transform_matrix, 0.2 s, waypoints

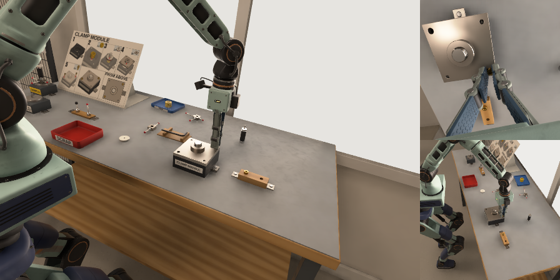R 491 -232 78, 0 0 -100, 96 27 0, 11. Base. Camera -116 -554 468, 76 43 -49, 54 -83 11
matrix: -0.266 0.964 0.004 0.491 0.964 0.266 -0.001 -0.232 -0.002 0.004 -1.000 0.078; gripper: 0.011
base: 0.000 0.000 0.000

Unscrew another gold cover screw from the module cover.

matrix: -0.706 0.708 0.000 0.490 0.708 0.706 0.000 -0.231 0.000 0.000 -1.000 0.078; gripper: 0.000
